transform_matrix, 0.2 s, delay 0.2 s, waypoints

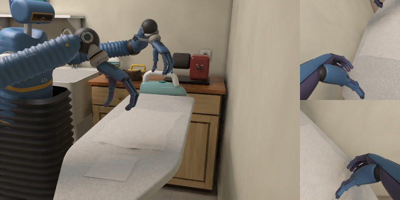R 708 -454 1013, -1 0 -100, 100 -1 -1, 70, tips 15 -1 143, 23 83 142, 6 84 142, -10 85 137. L 757 50 1044, -2 0 -100, -82 57 2, 70, tips 15 2 142, 23 -84 142, 6 -84 142, -11 -85 137. Camera 1007 -1290 1294, -21 94 -29, 98 22 2
right matrix: 0.008 1.000 -0.010 0.708 1.000 -0.008 0.003 -0.454 0.003 -0.010 -1.000 1.013; gripper: 0.070; thumb: 0.015 -0.001 0.143; index: 0.023 0.083 0.142; middle: 0.006 0.084 0.142; ring: -0.010 0.085 0.137
left matrix: -0.570 -0.822 -0.018 0.757 -0.822 0.570 0.003 0.050 0.008 0.016 -1.000 1.044; gripper: 0.070; thumb: 0.015 0.002 0.142; index: 0.023 -0.084 0.142; middle: 0.006 -0.084 0.142; ring: -0.011 -0.085 0.137

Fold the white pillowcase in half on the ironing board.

right matrix: 0.001 1.000 -0.002 0.738 1.000 -0.001 0.001 -0.472 0.001 -0.002 -1.000 0.981; thumb: 0.014 -0.002 0.143; index: 0.023 0.084 0.142
left matrix: -0.173 -0.985 -0.015 0.766 -0.985 0.173 0.007 -0.074 -0.004 0.016 -1.000 0.994; thumb: 0.015 0.002 0.143
